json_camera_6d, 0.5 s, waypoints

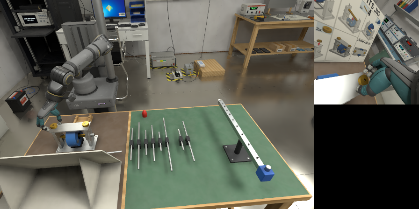R -436 88 740, 3 80 60, -73 42 -53, 36, tips 12 15 105, 18 63 106, 3 63 106. Base. Camera 637, -2 -80 -60
{"arm": {"position": [-0.436, 0.088, 0.740], "rotation": [0.681, 0.424, -0.597, -0.732, 0.425, -0.533], "gripper": 0.036, "thumb": [0.012, 0.015, 0.105], "index": [0.018, 0.063, 0.106], "middle": [0.003, 0.063, 0.106]}, "base": [0.000, 0.000, 0.000]}

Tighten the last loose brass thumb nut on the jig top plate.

{"arm": {"position": [-0.436, 0.087, 0.745], "rotation": [0.970, -0.168, 0.178, 0.244, 0.585, -0.774], "gripper": 0.036, "thumb": [0.013, 0.015, 0.104], "index": [0.018, 0.063, 0.106], "middle": [0.003, 0.063, 0.106]}, "base": [0.000, 0.000, 0.000]}
